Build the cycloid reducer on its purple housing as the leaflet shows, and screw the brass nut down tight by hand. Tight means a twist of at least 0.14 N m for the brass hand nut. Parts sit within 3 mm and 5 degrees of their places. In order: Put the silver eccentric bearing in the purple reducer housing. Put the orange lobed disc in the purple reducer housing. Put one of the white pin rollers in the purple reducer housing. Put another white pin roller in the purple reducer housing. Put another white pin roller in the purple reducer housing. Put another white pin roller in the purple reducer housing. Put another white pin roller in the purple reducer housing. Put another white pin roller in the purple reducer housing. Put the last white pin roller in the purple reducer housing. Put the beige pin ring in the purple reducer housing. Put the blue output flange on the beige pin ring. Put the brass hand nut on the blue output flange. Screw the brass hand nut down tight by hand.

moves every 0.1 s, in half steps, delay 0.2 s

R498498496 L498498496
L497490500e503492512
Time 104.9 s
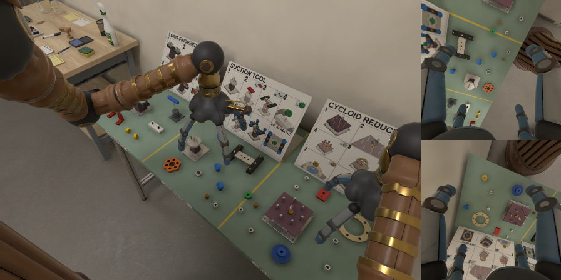C547 R582656322500600500463500593196t500390679i609500679m500609679r391500679e531621238 L493654397500600500537500407196t500610679i610500679m500390679r390500679e396620398

L495476506e499474532
L492458514e497452555
L489442522e494430573
L487426528e498432568
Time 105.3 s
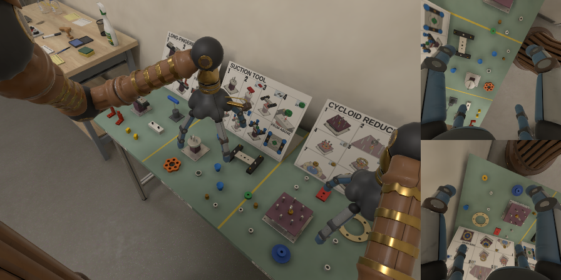C547 R582656322500600500463500593196t500390679i609500679m500609679r391500679e531621238 L493649399500600500537500407196t500610679i610500679m500390679r390500679e395614405

L485414531e503442554
L484412533500500500500e500438552
L484412533e496428554
L486422529e496432546
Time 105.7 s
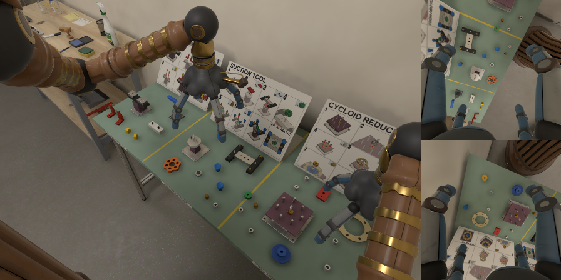C547 R582656322500600500463500593196t500390679i609500679m500609679r391500679e531621238 L490631407500600500537500407196t500610679i610500679m500390679r390500679e394600418

L488436523e499444536
L490452517e498458526
L493468510e503472517
R500498497 L498482503e503484510
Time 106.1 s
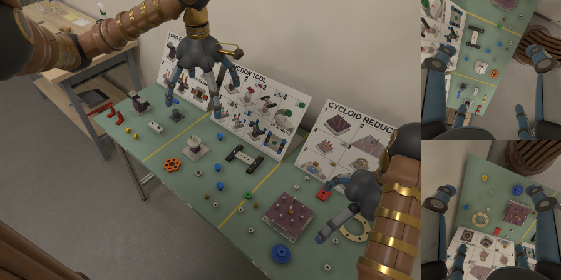C547 R582656322500600500463500593196t500390679i609500679m500609679r391500679e531621238 L487617412500600500537500407196t500610679i610500679m500390679r390500679e392587426

L498492499
hold
hold
hold
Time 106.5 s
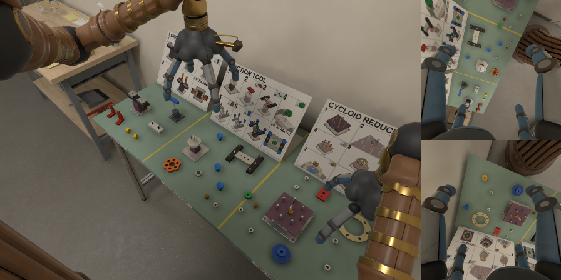C547 R582656322500600500463500593196t500390679i609500679m500609679r391500679e531621238 L487615413500600500537500407196t500610679i610500679m500390679r390500679e392585427

hold
L496498495
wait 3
B500502501
B499507503
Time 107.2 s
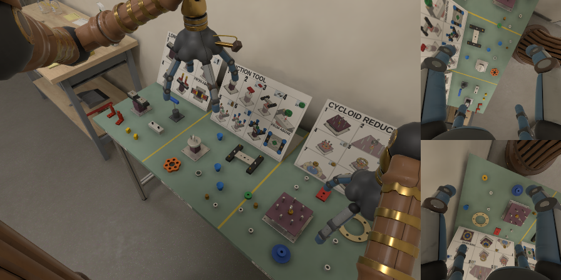C547 R582656322500600500463500593196t500390679i609500679m500609679r391500679e531621238 L487615413500600500537500407196t500610679i610500679m500390679r390500679e392585427

L497498498 B499514505
B498521507
B498527510
B497533513
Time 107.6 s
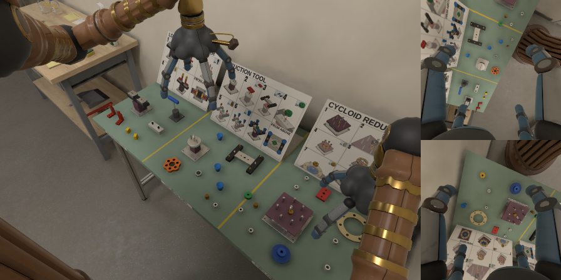C547 R579656329500600500462500592196t500390679i609500679m500609679r391500679e529621244 L483614418500600501538501408196t500610679i610500679m500390679r390500679e387585431

B496538515
L498498499 B496543516
B496547518
B495550519
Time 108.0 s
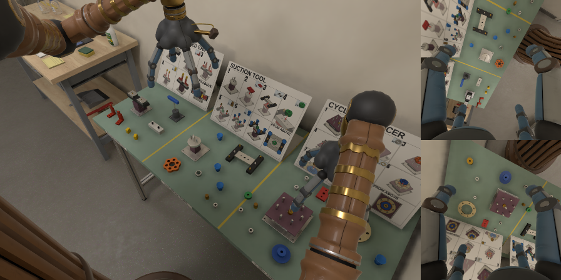C547 R568656351500600500458500591196t500390679i609500679m500609679r391500679e522621264 L468615436500600500542500409196t500610679i610500679m500390679r390500679e372585444

B495552520
B495554520
B494555521
B494555521
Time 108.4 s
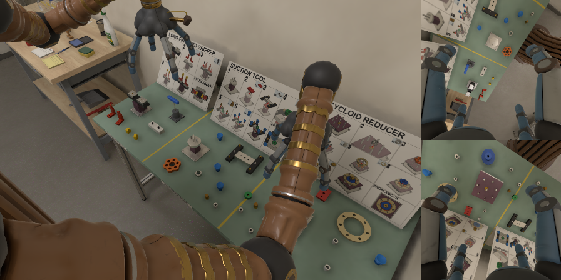C547 R552656380500600500452500588196t500390679i609500679m500609679r391500679e512621291 L447615459500600500548500412196t500610679i610500679m500390679r390500679e351585462

B495553520
B495551519
B495548519
B496545517
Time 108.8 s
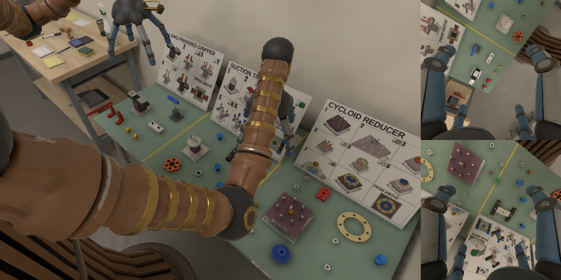C547 R533656409500600499447501585196t500390679i609500679m500609679r391500679e499621317 L423615482500600500553500415196t500610679i610500679m500390679r390500679e328585478

B497540515
B497535514
B497530512
B498524509
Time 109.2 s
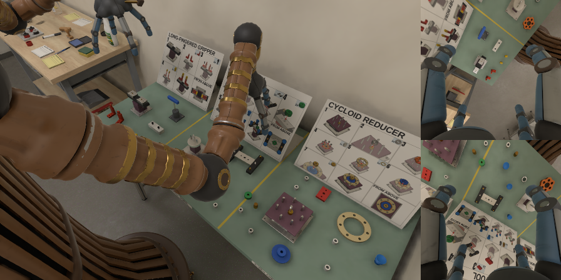C547 R518656431500600499443501582196t500390679i609500679m500609679r391500679e488621337 L404615498500600500557500418196t500610679i610500679m500390679r390500679e309585489

B498517506
B499510504
hold
hold
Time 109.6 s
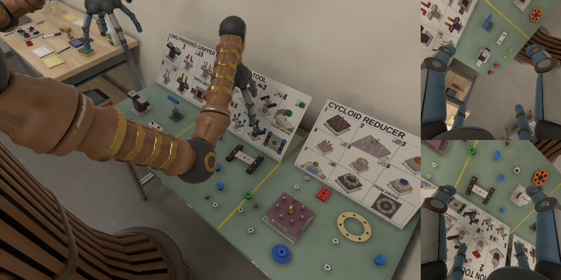C547 R511656440500600499441501581196t500390679i609500679m500609679r391500679e483621345 L396615504500600500559500419196t500610679i610500679m500390679r390500679e301585494

hold
hold
hold
hold
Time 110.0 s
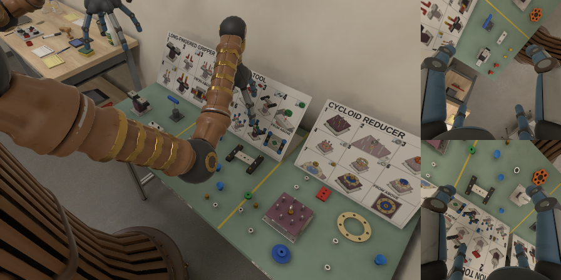C547 R512657439500600500441500581196t500390679i609500679m500609679r391500679e483621345 L397614504500600500559500419196t500610679i610500679m500390679r390500679e301585494

hold
hold
hold
R501498496
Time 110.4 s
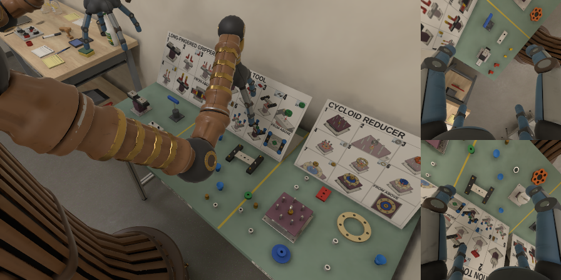C547 R511656440500600499441500581196t500390679i609500679m500609679r391500679e483621346 L396615505500600500559500419196t500610679i610500679m500390679r390500679e301585494

R498496499
R499490502503500500500
R500484507504500498500
R502478511505502496500e518486506
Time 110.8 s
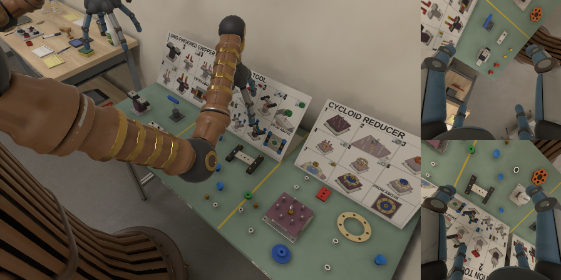C547 R511656440500600500441500581196t500390679i609500679m500609679r391500679e483621346 L396614504500600500559500419196t500610679i610500679m500390679r390500679e301585494

R504470515507502497500e524480505
R506462519510502497500e525478506
R504456522511502495500e527476507
R502450524511502495500e531472508
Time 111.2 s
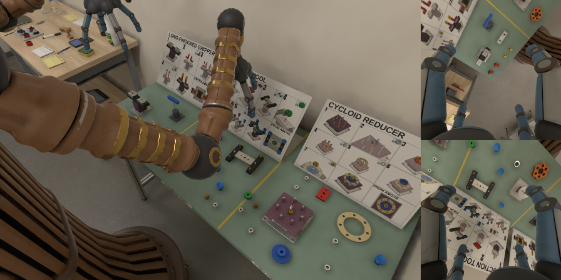C547 R512650445503600505442497582196t500390679i609500679m500609679r391500679e487618346 L396614504500600500559500419196t500610679i610500679m500390679r390500679e301585494

R500446527512504497500e534470507
R499440529515504496500e535466506
R494436528515502496500e538462505
R491434526515502496500e541458505
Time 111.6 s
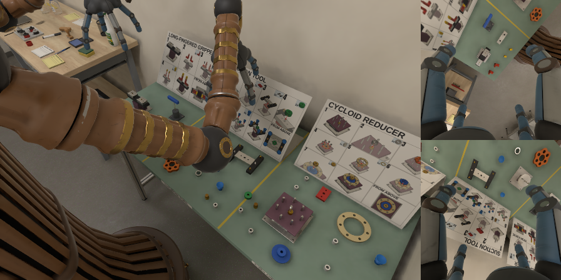C547 R512638452507599514444492583196t500390679i609500679m500609679r391500679e494612347 L396615504500600500559500419196t500610679i610500679m500390679r390500679e301585494

R488434523514502498500e542456503
R485432521514502498500e543450502
R480434520516502499500e544448500
R478436514514502501500e544446497
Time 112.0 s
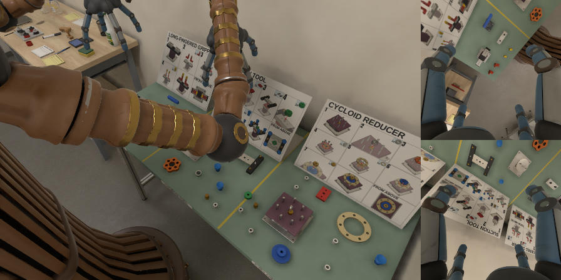C547 R510623459511596525445485582196t500390679i609500679m500609679r391500679e503602348 L396614504500600500559500419196t500610679i610500679m500390679r390500679e301585494

R473440507512502501500e542442496
R468444504510500503500e544438494
R466450500508500503500e543436492
R463456493506502505500e541434490
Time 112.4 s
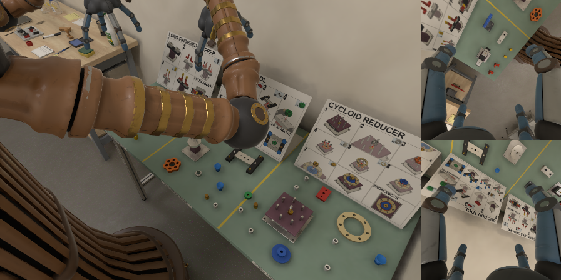C547 R504610462511594533447478582196t500390679i609500679m500609679r391500679e513590346 L396615504500600500559500419196t500610679i610500679m500390679r390500679e301585494

R462464485505504506500e539432486
R462472477503502507500e536432484
R462478470500502507500e533430485
R463486466497504508500e531428485
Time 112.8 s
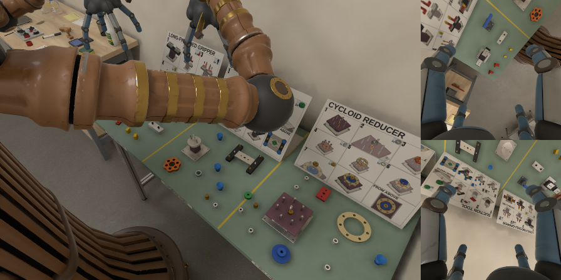C547 R496602460510593536450473582196t500390679i609500679m500609679r391500679e522575343 L396615504500600500559500419196t500610679i610500679m500390679r390500679e301585494

R465492460494506508500e528430481
R467498454493508507500e525428483
R469504451491508509500e521430481
R473506446489510509500e518434481
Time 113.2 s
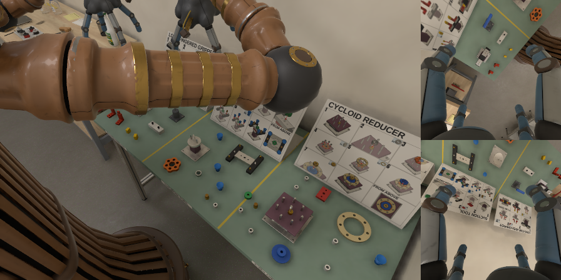C547 R488601452508594532455474586196t500390679i609500679m500609679r391500679e528559338 L396615504500600500559500419196t500610679i610500679m500390679r390500679e301585494

R476510441489510509500e515436479
R480514439487512508500e514436478
R483514438487512508500e510438480
R484514437487512508500e507442480
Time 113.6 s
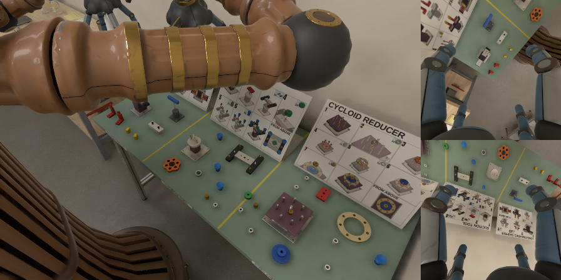C547 R482604440505597524465479591196t500390679i609500679m500609679r391500679e532544333 L396614504500600500559500419196t500610679i610500679m500390679r390500679e301585494

R487514439485514507500e507444483
R489514440485514507500e502450487
R492512443486514505500e503454482
R494510444488514503500e501456486
